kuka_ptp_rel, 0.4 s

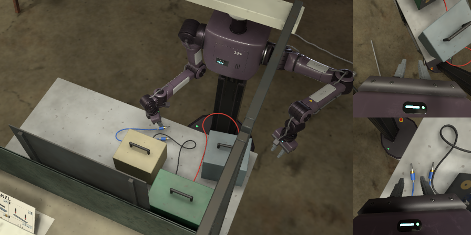R joints -8 -8 21 109 13 -113 -156, 343 -288 88, -16 24 -96, 84 54 0, 44. L joints 124 77 -116 113 -82 10 91, 447 344 342, 17 -13 -98, -58 -82 1, 32. Torso joints 872. Base. Camera 1442 221 2046, -50 -19 -85, -36 93 0

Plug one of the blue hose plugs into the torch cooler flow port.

R: PTP_REL {A1 -0.95, A2 -0.84, A3 0.25, A4 -1.72, A5 -0.94, A6 3.15, A7 -1.39}
R: GRIP(40.7)
